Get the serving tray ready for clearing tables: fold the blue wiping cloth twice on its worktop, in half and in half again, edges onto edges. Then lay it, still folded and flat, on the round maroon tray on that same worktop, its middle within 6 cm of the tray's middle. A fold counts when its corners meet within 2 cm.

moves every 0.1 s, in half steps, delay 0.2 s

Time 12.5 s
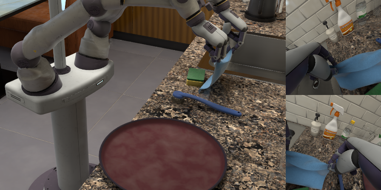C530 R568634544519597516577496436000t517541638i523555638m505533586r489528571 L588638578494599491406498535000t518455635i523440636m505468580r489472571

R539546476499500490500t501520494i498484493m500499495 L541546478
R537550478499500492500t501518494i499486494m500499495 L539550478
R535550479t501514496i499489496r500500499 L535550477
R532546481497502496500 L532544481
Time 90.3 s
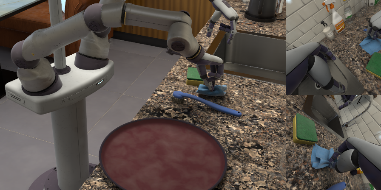C530 R565658541524596484579490560000t515548636i523558637m505539596r489528570 L582635604490599490419498559051t517503637i526408638m505463599r489469588

Rt503516494i499485493m500498495
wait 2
R502500502504500497500
R502502502507498493500
R505506503510498488500
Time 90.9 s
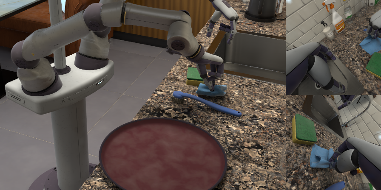C530 R565657541524596484579490560000t515548636i523558638m506539596r489528570 L582635604490599490419498559051t517503637i526408638m506463599r489469588

R507508505516498485500
R504514499521496481500i499485493
R499520494523494478500t503520492i498482491m500498495
R496522488521494481500t504523490i498478489
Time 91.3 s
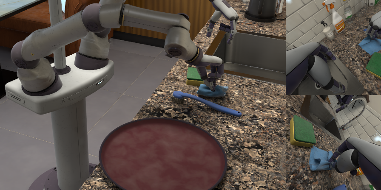C530 R567658543532594491578479560000t515547637i523558638m506539596r489528570 L582635604490599490419498559051t517503637i526408638m505463599r489469588

R496520488518496485500t504526488i498475487
R497512490514498488500t505529486i498472485m500498495
R499510494509498493500t506532484i498470483
Rt506534482i498469481m500498495
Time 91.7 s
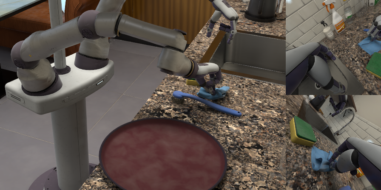C530 R566662542544589507572460557000t515548636i523558637m506540595r489528570 L582635604490599490419498559051t517503637i526408638m505463599r489469588

R500502500
Rt505527488i498476487m500498495
Rt504519492i499483492
Rt504515494i499486494m500499497
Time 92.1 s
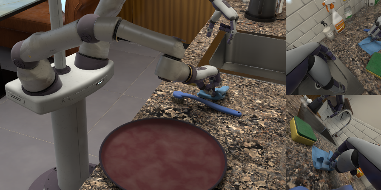C530 R566663541547588511570456556000t515548636i523557637m506540595r489528570 L582635604490599490419498559051t517503637i526408638m505463599r489469588

R500498500t503508497i500493497m500498498r500500505
Rt502495499i500503499m500498502r500501512
R500496500t502488501i501510501m500498503r500502515
Rt501486501i501511501m500498503r500503512
R500496500t499488501r500502508
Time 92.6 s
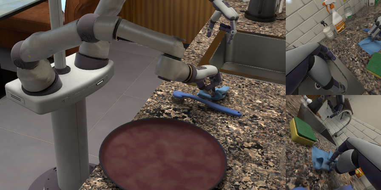C530 R566663541547588511570456556000t517546636i523560637m506538596r489528578 L582635604490599490419498559051t517503637i526408638m506463599r489469588

Rt499495500i500503500m500499501
R500498500
Rt500501500i500499500
hold
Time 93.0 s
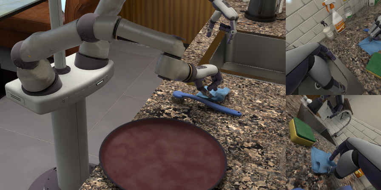C530 R566662541547588510570456556003t517533637i524569638m505536598r489530588 L582635604490599490419498559051t517503637i526408638m506463599r489469588

hold
R495496497498496500500
R489492494496494501500
R480492489494490503500
R476498487493486505500
R480506489492486503500
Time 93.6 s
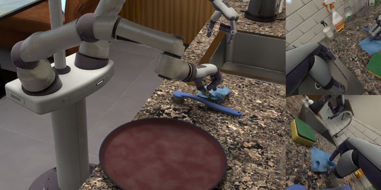C530 R565661540547588510568457559002t517534637i524568638m506536598r489530588 L582635604490599490419498559051t517503637i526408638m506463599r489469588

R487512494496492503500
R493516497498496502500
R498516500
R500512502
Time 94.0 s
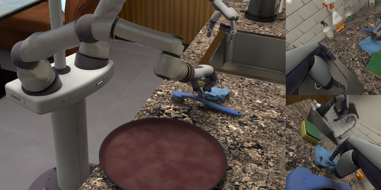C530 R561662538544589510564461566002t517534637i524568638m506536598r489530588 L582635604490599490419498559051t517503637i526408638m505463599r489469588

hold
hold
R498496498504498499500
R495492497510498499500
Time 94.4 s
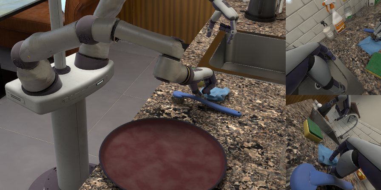C530 R561664538543589510564462567001t517534637i524568638m506536598r489530588 L582635604490599490419498559051t517503637i526408638m506463599r489469588

R491488493516498500500
R487484496518496499500
R479490507512496498500
R475498520
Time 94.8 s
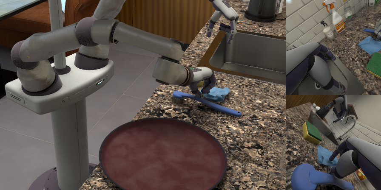C530 R560663538544588517563457565001t517534637i524568638m506536598r489530588 L582635604490599490419498559051t517503637i526408638m506463599r489469588

R488500528
R509502531
R519504532
R521504531
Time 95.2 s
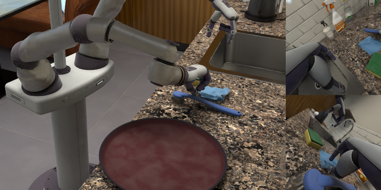C530 R556661542544587522561453563001t517534637i524568638m506536598r489530588 L582635604490599490419498559051t517503637i526408638m505463599r489469588

R521502531
R521502529
R519502530
R519502530
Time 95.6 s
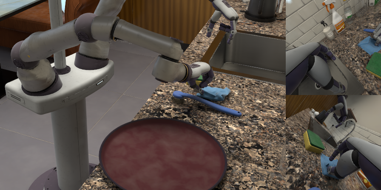C530 R560662548544587522561453563001t517534637i524568638m506536598r489530588 L582635604490599490419498559051t517503637i526408638m505463599r489469588

R521502531
R521500531
R521500529
R519496530
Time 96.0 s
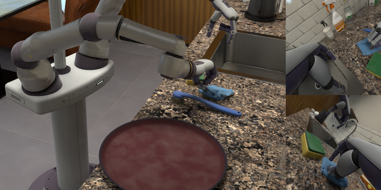C530 R564663555544587522561453564001t517534637i524568638m505536598r489530588 L582635604490599490419498559051t517503637i526408638m506463599r489469588

R513482520
R507468509500500502500
R497472492493500507500
R488484475486500512500
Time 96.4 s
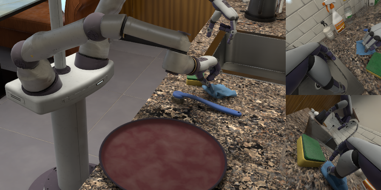C530 R568661561544587522561453564001t517534637i524568638m505536598r489530588 L582635604490599490419498559051t517503637i526408638m506463599r489469588

R479488465480500517500
R478492461479500519500
R481494468484500515500
R489498479489500510500
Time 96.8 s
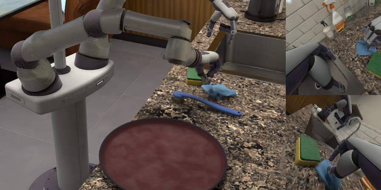C530 R566657556536592514565465567001t517534637i524568638m506536598r489530588 L582635604490599490419498559051t517503637i526408638m505463599r489469588

R495498491
hold
hold
hold
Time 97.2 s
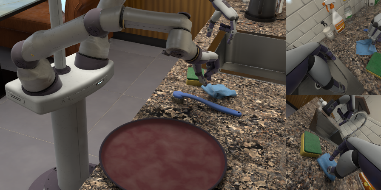C530 R563656551529596506567475570001t517534637i524568638m506536598r489530588 L582635604490599490419498559051t517503637i526408638m505463599r489469588

R498500498500502500500 L500504488500502500500t500495500i500506501
R495500497500508502500 L500510474500504500500t500490500i499512501
R495500493500516502500 L499516454500506500500t500489500i499512500
R493500493502520502500 L499522438500508500500t500490500i499512500
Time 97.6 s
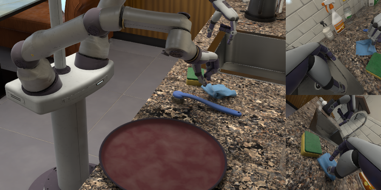C530 R562656551529596506568476569001t517534637i524568638m506536598r489530588 L582636602490599490420498560047t517500637i526411638m506463599r489469588

R491500491502524502500 L497526428500508498500t500490500
R491498491502526502500 L497528424498508498500t500490500
R491498491502524502500 L497530424498510500500t500490500
R491500491503524504500 L497530424498510498500t500490500
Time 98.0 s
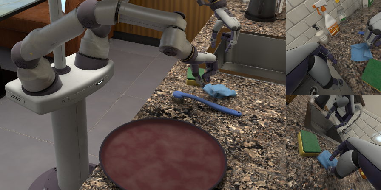C530 R560656549528596502579476557001t517534637i524568638m506536598r489530588 L582641588490599491424499565027t517487637i525425639m506463599r489469588

R491500491503526504500 L497528424498508498500t500500499i500501499
R491498491502526502500 L497528426498508498500t500494499i499508498m500501498r500501498
R493500491502522502500 L499530439500508498500t500498500i500499500m500501500r500500501
R493500495500516502500 L498530458498506498500t500495500m500500501r500500501
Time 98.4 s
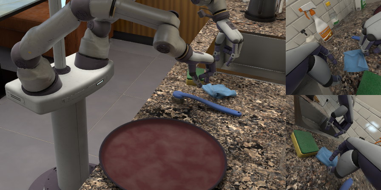C530 R558656547526597500589477540001t517534637i524568638m506536598r489530588 L581647571490599490428499570018t517479637i524426638m506463599r489469588

L500534474498504500500t500499500i501496500m500500501
R498498500500502500500 L500534486t499497500i500498500
L501536494
L500534500t500498500
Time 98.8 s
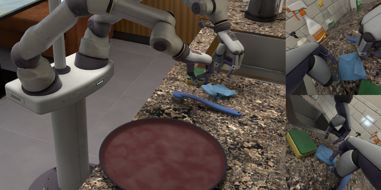C530 R557656546525597498592477531001t517534637i524568638m506536598r489530588 L581654563490599490431500573014t517475637i525426638m505464599r489469589

L500534500
L500526498
L500514500
L500504502
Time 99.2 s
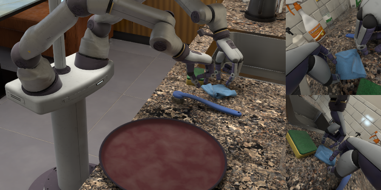C530 R557656545525597498592477531001t517534637i524568638m506536598r489530588 L581661562490599490431500573012t517473637i525425638m505464599r489469589

hold
hold
L500502500500496498500
L500506500498492498500
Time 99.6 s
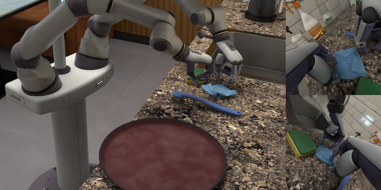C530 R557656545525597498592477531001t517534637i524568638m505536598r489530588 L581663563490599490431500573012t517473637i525425638m506464599r489469589

L502508500498490498500
L502510502498490498500
L500512500498494498500
L500512500
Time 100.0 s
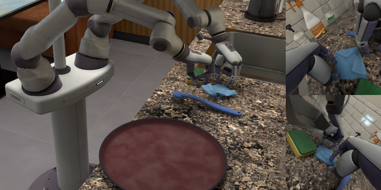C530 R557656545525597498592477531001t517534637i524568638m506536598r489530588 L581664563492599488427502569012t517473637i525425638m506464599r489469589

L500508500
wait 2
Li499507500
Li500506500
Li500506500
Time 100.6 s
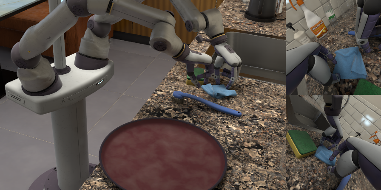C530 R557656545525597498592477531001t517534637i524568638m506536598r489530588 L581665563492599487426503567012t517473637i525425638m505464599r489469589

Li500506500
hold
hold
Li500502500
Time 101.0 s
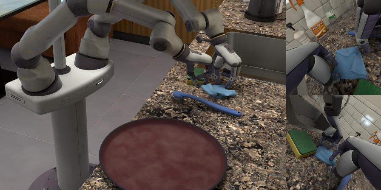C530 R557656545525597498592477531001t517534637i524568638m506536598r489530588 L581665563492599487426503567008t517473636i524432638m505464599r489469589

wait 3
L500498500
L500492500
L500486500
L500486500
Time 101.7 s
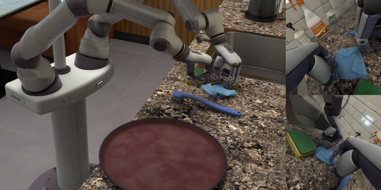C530 R557656545525597498592477531001t517534637i524568638m506536598r489530588 L581665563492599487426503567006t517472637i524436638m505464599r489469589

hold
hold
hold
Li501494500
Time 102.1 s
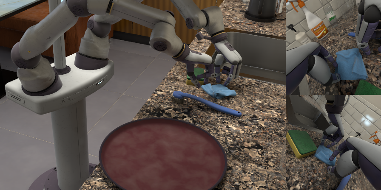C530 R557656545525597498592477531001t517534637i524568638m505536598r489530588 L581663563492599487426503567006t517473637i524436638m505464599r489469589

hold
Li501494500
Li501494500
Li501494499
Li501494499
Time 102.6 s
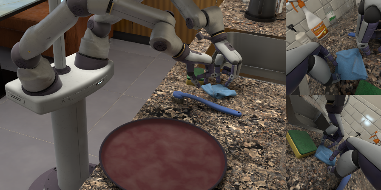C530 R557656545525597498592477531001t517534637i524568638m505536598r489530588 L581663563492599487426503567009t517473637i524431638m505464599r489469589

Li501493500
Li501493500
hold
hold
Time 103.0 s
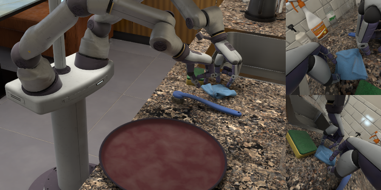C530 R557656545525597498592477531001t517534637i524568638m505536598r489530588 L581663563492599487426503567013t517473637i525423637m505464599r489469589

hold
hold
L500500500500502500500
L500502498502506502500
L500504498505512503500
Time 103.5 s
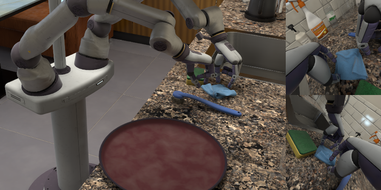C530 R557656545525597498592477531001t517534637i524568638m505536598r489530588 L581663563492599487426503567016t517473637i525418637m505464599r489469589

L497508496507516505500
L497510496505514503500
L500510498502508502500
L500512500
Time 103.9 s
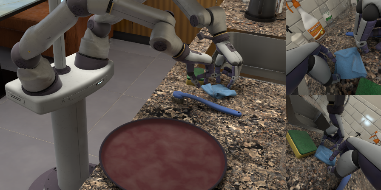C530 R557656546525597498592477531001t517534637i524568638m505536598r489530588 L581664562490599491432499573016t517473637i525418637m505464599r489469589

L500514500
hold
L500510500
hold
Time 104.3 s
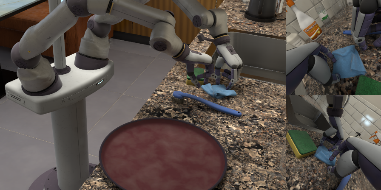C530 R557656546525597498592477531001t517534637i524568638m506536598r489530588 L581666562489599492434498575016t517473637i525418637m505464599r489469589

hold
Li499506501
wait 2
Li499506500
L498510502i499507500
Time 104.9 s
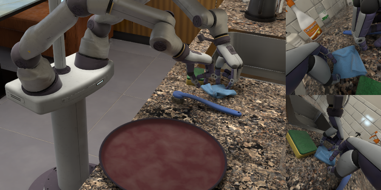C530 R557656545525597498592477531001t517534637i524568638m506536598r489530588 L581666562489599492434499575014t517474637i525422638m506464599r489469589

Li499508499
hold
hold
Li500502500
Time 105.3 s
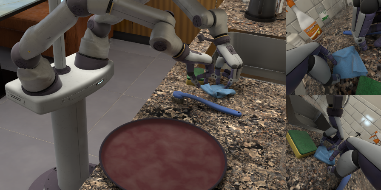C530 R557656546525597498592477531001t517534637i524568638m506536598r489530588 L581666562489599492434499575011t517473637i524429638m506464599r489469589

hold
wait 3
L500508500505500503500
L500506498509500507500
L501504496516500510500
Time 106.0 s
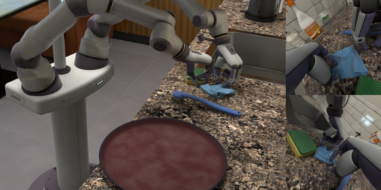C530 R557656546525597498592477531001t517534637i524568638m506536598r489530588 L581666562489599492434498575009t517473637i524431638m506464599r489469589

L501502496524500513500
L503502495526500514500
L503502495526500514500
L501502496520500511500
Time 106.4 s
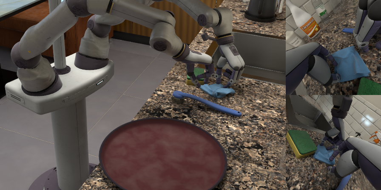C530 R557656545525597498592477531001t517534637i524568638m506536598r489530588 L581665562482598503435486574009t517473637i524432638m505464599r489469589

L498502498513500508500
hold
L498504500
hold
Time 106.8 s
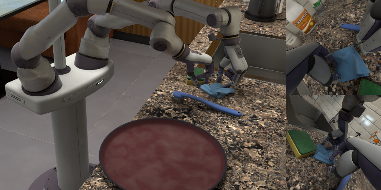C530 R557656546525597498592477531001t517534637i524568638m505536598r489530588 L581665561474595516436471572008t517473637i524433637m506464599r489469589

hold
L500492500
L498482502
L503476504498500498500
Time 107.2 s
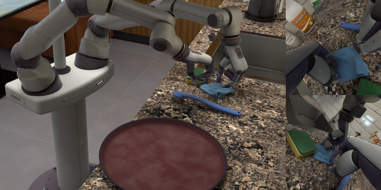C530 R557656545525597498592477531001t517534637i524568638m506536598r489530588 L581665561474595517437470571008t517473637i524433638m505464599r489469589

R500500500 L509472507495498495500
L514476512489494492500
L515480520484492490500
L518482526480492487500
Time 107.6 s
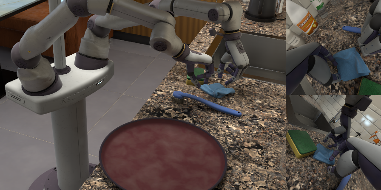C530 R557656545525597498592477531001t517534637i524568638m506536598r489530588 L582660562476596514435473571009t517473637i524432638m506464599r489469589

L520482525475490484500
L521478529473490482500
L520480525477490483500
L517486520482492489500
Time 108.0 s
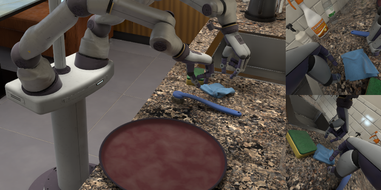C530 R557656545525597498592477531001t517534637i524568638m506536598r489530588 L587656567486599497429492569009t517473637i524432638m505464599r489469589

L510490513487496492500
L505496509493498495500
hold
hold
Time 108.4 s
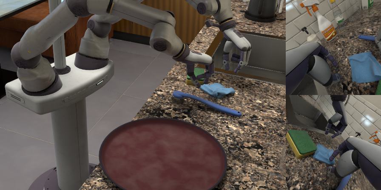C530 R557656545525597498592477531001t517534637i524568638m506536598r489530588 L590653570494599485425506566009t517473637i524432638m506464599r489469589

hold
R507502503496500503500t500494500i501505500
R511502508493498505500t500489500i501511500
R516504514491496509500t500484500i502516500
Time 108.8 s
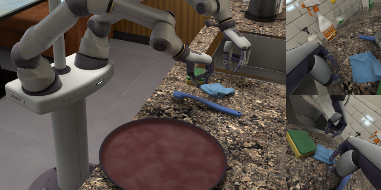C530 R557656545525597498592477531001t517534637i524568638m505536598r489530588 L590653570495599485425506566009t517473637i524432638m505464599r489469589

R520504515489496510500t500485500i501515500
R523506517487494510500
R523504517488494512500 L500498500
R523506517488496512500
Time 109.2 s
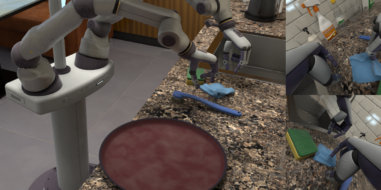C530 R561657548519598491592486535026t516518637i526585638m505536598r489530588 L590653570495599485425506566009t517473637i524432638m505464599r489469589

R519508515487496510500t500499500 L500500500
R514512510491496507500
R509516507
R507520503498500500500
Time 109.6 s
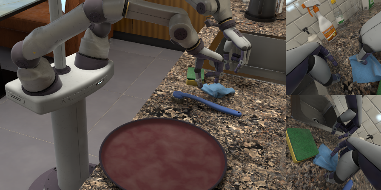C530 R565659551511598483592497540031t516515637i526587638m505536598r489530588 L590653570495599485425506566009t517473637i524432638m506464599r489469589

R502522502
R500520500
R500518498
R500516500
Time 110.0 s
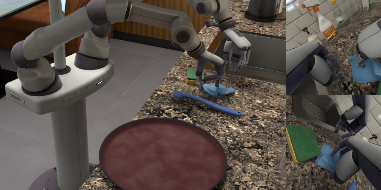C530 R566663552510598482592498540031t516514637i526587638m506536598r489530588 L590653570495599485425506566009t517473637i524432638m506464599r489469589

R500514500
R500508500
hold
hold
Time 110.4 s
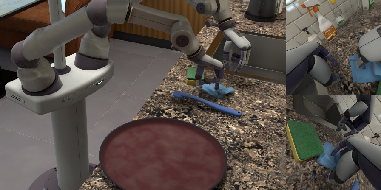C530 R566666552510598482592498540031t516514637i526588638m506536598r489530588 L590653570495599485425506566009t517473637i524432638m506464599r489469589

R502494502
R505488503
R509492507500500500500
R511502506502500498500
R509512505
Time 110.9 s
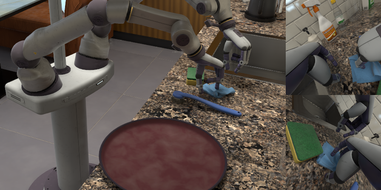C530 R566665552510598482592498540031t516514637i526588638m505536598r489530588 L590653570495599485425506566009t517473637i524432638m505464599r489469589

R504514501
R500510500
hold
hold
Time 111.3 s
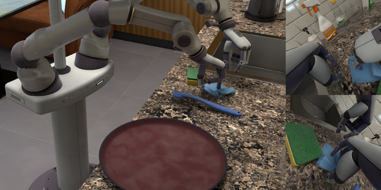C530 R568666553511598483592497540031t516514637i526588638m506536598r489530588 L590653570495599485425506566009t517473637i524432638m506464599r489469589

R504506501t501503500i500497500
R509506503t501505500i500495500
R509506505i500495500
R507506505i500495500
